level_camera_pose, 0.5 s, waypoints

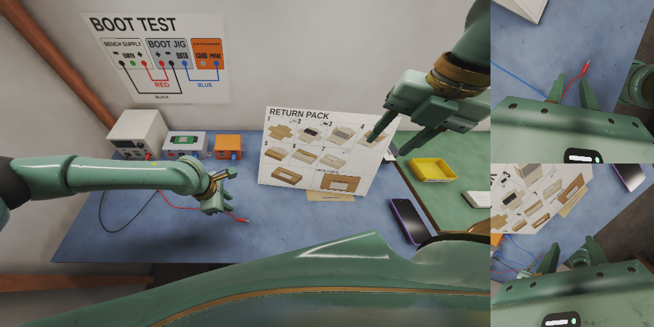R 292 248 225, 0 100 0, 82 0 -57, 50. L -54 514 200, 41 91 4, 11 -1 -99, 28. Base. Head -13 55. Camera 601, 0 82 57, 100 0 0
R573562306500600500582500443050 L487628300541591504511499401028 B500500500 E500500

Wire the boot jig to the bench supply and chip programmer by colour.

L494642292540591493486499401028
